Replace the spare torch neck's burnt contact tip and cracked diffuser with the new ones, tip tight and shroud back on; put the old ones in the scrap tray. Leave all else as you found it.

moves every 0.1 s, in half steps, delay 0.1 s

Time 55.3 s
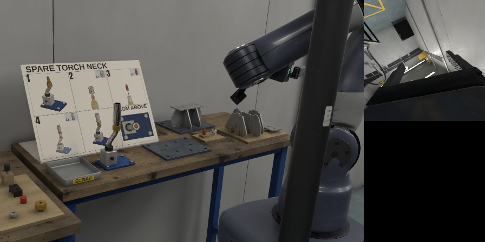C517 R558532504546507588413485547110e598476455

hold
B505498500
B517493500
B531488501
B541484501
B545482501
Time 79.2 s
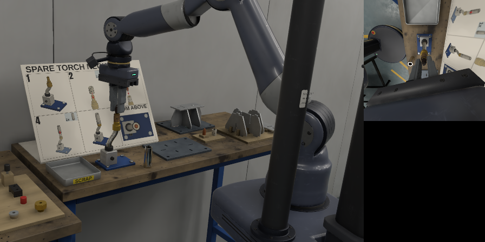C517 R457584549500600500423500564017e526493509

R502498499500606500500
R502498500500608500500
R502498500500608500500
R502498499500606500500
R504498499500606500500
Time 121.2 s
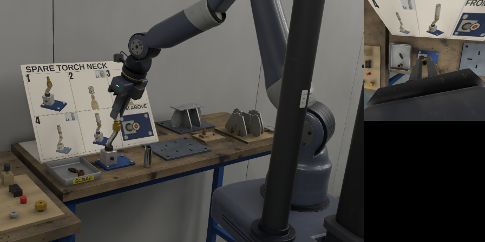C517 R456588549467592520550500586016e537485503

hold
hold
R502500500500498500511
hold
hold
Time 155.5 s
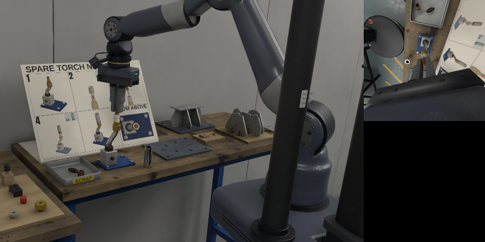C517 R457584548500600500413500549010e526493509

R502498500500606500500
R502498499500606500500
R502498499500606500500
R502498499500606500500
R502498499500606500500
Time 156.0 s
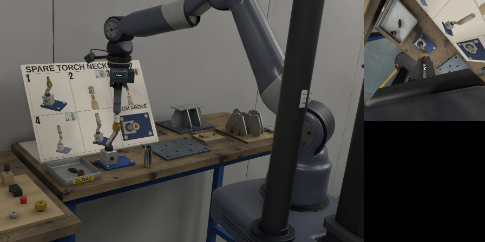C517 R457584548500600500494500600010e526493509

R502498499500608500500
R502498499498608500500
R502498499498606500500
R502498499500604500500
R502498499500606500500
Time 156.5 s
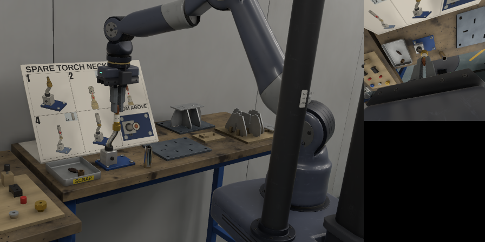C517 R457584548500600500581500558010e526493509

R502498499500608500500
R502498499500606500500
R502498499500606500500
R502498499500606500500
R502498499498606500500
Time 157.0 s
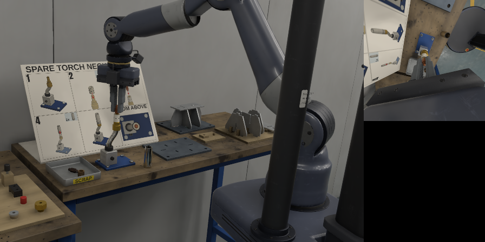C517 R457584548500600501593500462010e526493509

R502498499498606500500
R502498499500606500500
R502498499500606500500
R502498499500600500500
R502498499500562500500
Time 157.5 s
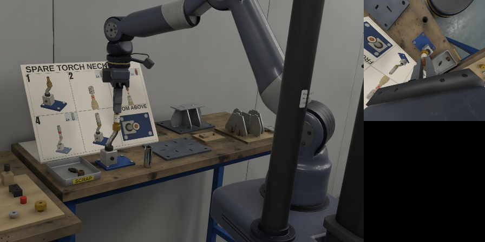C517 R457584548500600500519500402010e526493509

R502498499500522500500
hold
hold
R502498499500500500510
R502498499500500500507
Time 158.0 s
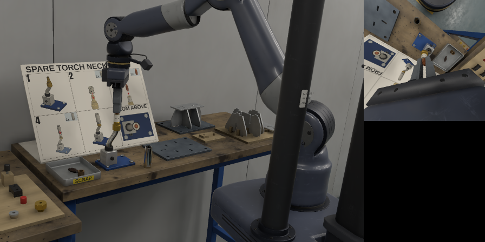C517 R457584548500600500500500400010e526493509

R502498500
hold
R502500500500492500500
R502498499500456500500
R504498499500416500500
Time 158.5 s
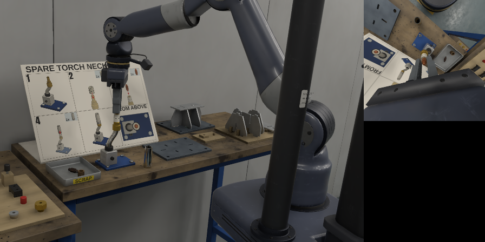C517 R457584548500600500507500400017e526493509

R504498501500398500500
R502498500500394500500
R502498499500394502500
R502498499500394502500
R504498501500394500500
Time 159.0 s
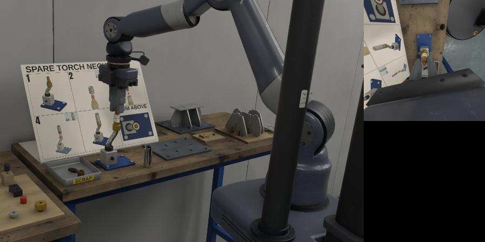C517 R457584548500600500586500449017e526493509

R502498500500392500500
R502498499500394500500
R502498499500394500500
R502498499500396500500
R502500500500392500500
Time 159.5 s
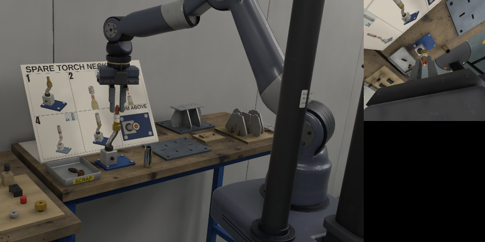C517 R457584548500600500589500545017e526493509

R504500501500392500500
R504498499500394500500
R502496499500394500500
R502498499500394500500
R502500500498394500500
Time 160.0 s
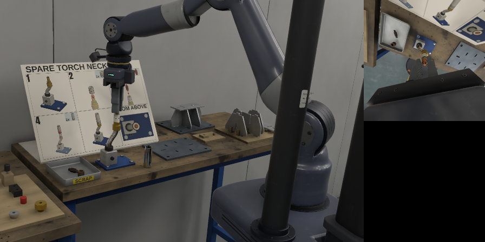C517 R457584548500600501509499600017e526493509

R502498500498394501500
R502498500500394502500
R504498499502394500500
R504498499500394500500
R502498499500392500500
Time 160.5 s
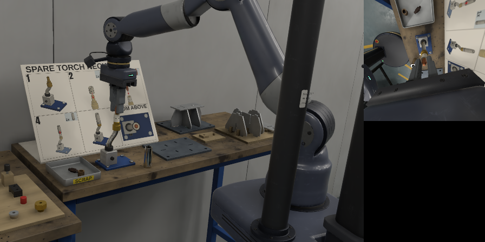C517 R457584548500600500421500561017e526493509

R502498500500394502500
R502498499500392502500
R504498501500396500500
R502498499500402500500
R502498499500438500500
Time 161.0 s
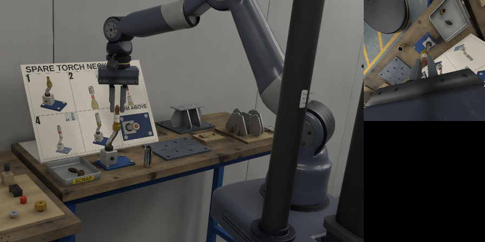C517 R457584548500600500406500467017e526493509

hold
R502498500500496502500
R502500500500500502483
hold
hold
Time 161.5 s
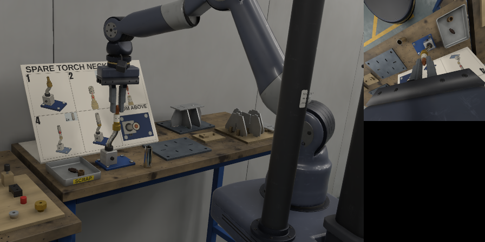C517 R457584548500600500414500450011e526493509

R502498499
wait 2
R502498499500542500500
R502498499500586500500
R502498499500602500500
R502498499500600498500
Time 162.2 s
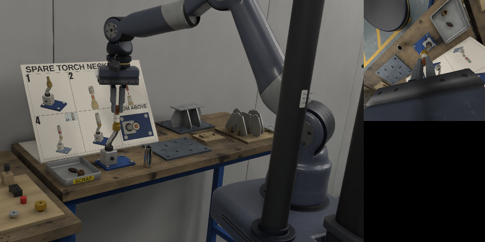C517 R457584548500600500402500479010e526493509

R502498499500600498500
R502498499500602500500
R502498499500604500500
R502498499500600500500
R502498499500600500500
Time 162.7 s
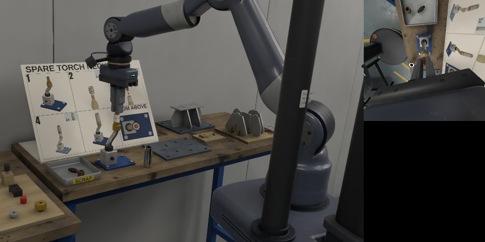C517 R457584548500600500427500569010e526493509

R502498499500602500500
R502498499500602500500
R502498499500602500500
R502498499500602500500
R502498499500600500500
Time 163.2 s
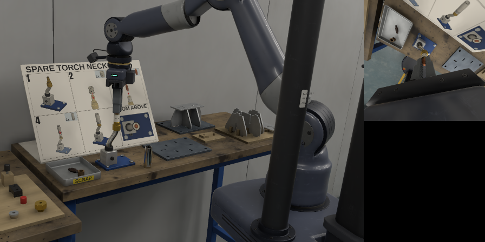C517 R457584548500600500515500599010e526493509

R502498500500602500500
R502498500500602500500
R502498500500602500500
R502498500500602500500
R502498500500602500500
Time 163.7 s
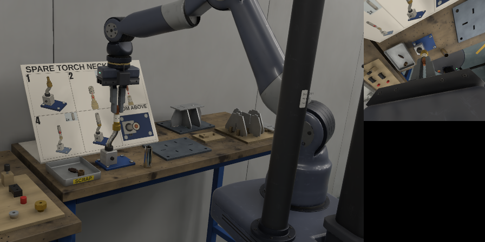C517 R457584548500600500590500544010e526493509

R502498500500596500500
R502498500500570500500
R502498499500540500500
R502498499500528500500
R502498500498526500500
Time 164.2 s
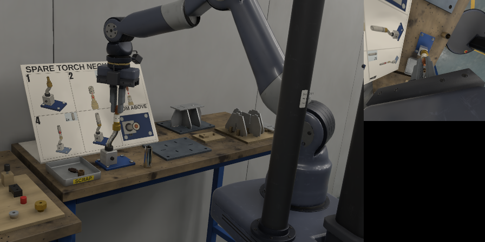C517 R457584548500600501596500473010e526493509

R502498500498526500500
R502498500500526500500
R502498500500526500500
R502498500500526500500
R502498500500526500500
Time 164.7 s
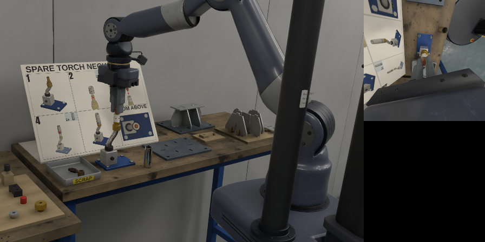C517 R457584548500600500587500451010e526493509

R502498500500526500500
R502498500500520500500
R502498499500514500500
R502498500500496500500
R502498500500492500500
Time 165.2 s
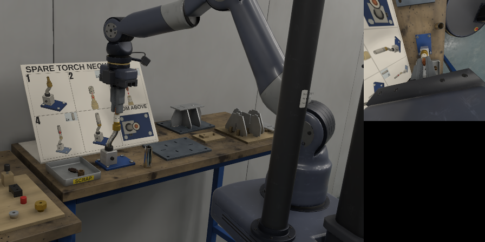C517 R457584548500600500576500435010e526493509

hold
hold
hold
R502498500500500500510
hold
hold
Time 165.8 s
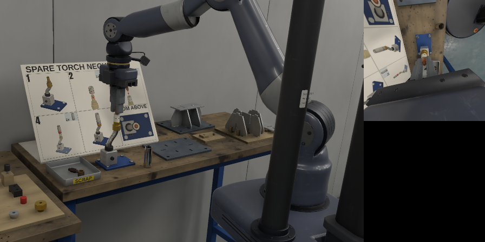C517 R457584548500600500578500437017e526493509

hold
R504492499
R504474499
R506454500501496502500
R517434498503484505500
